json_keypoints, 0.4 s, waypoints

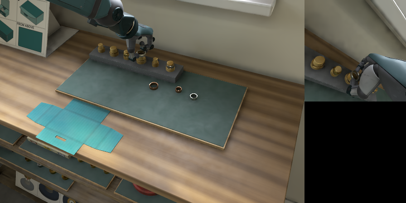R 708 -28 53, 0 0 -100, 100 -7 0, 13, tips 17 27 106, 17 66 108, 7 44 67. Camera 170 -525 584, 53 46 -71, 62 -79 -5
{"arm": {"points": [707.9, -27.9, 172.9, 691.5, -26.8, 52.9, 724.4, -29.0, 53.0], "thumb": [16.9, 26.7, 106.2], "index": [17.4, 65.7, 107.9], "middle": [6.7, 43.6, 67.0]}}

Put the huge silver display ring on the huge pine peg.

{"arm": {"points": [705.9, -27.5, 172.1, 690.3, -26.6, 52.1, 721.8, -28.8, 52.1], "thumb": [16.5, 27.4, 106.2], "index": [18.4, 61.9, 106.5], "middle": [6.6, 43.5, 66.6]}}
